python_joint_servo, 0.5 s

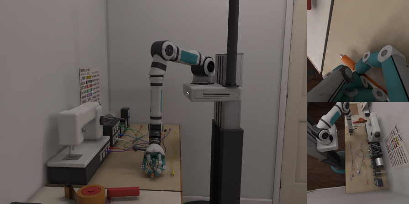R joints -42 69 109 -43 -41 -142, 371 433 18, 7 67 -74, -65 -54 -54, 24, tips 0 25 112, 8 -4 131, -16 -19 79, -6 6 130, -27 -8 147. Torso joints 814. Base. Camera 384 1657 561, -1 -99 -15, -100 1 0
arm.servo_j([-0.733, 1.209, 1.906, -0.753, -0.716, -2.485])
arm.gripper.move(0.024)
arm.move_thumb(0.000, 0.025, 0.112)
arm.move_index(0.008, -0.004, 0.131)
arm.move_middle(-0.016, -0.019, 0.079)
arm.move_ring(-0.006, 0.006, 0.130)
arm.move_little(-0.027, -0.008, 0.147)
torso.move(0.814)
base.move(0.000, 0.000, 0.000)

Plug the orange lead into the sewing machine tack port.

arm.servo_j([-0.732, 1.177, 1.928, -0.773, -0.708, -2.473])
arm.gripper.move(0.020)
arm.move_thumb(0.000, 0.028, 0.107)
arm.move_index(0.002, 0.000, 0.125)
arm.move_middle(-0.013, -0.018, 0.087)
arm.move_ring(-0.001, 0.002, 0.124)
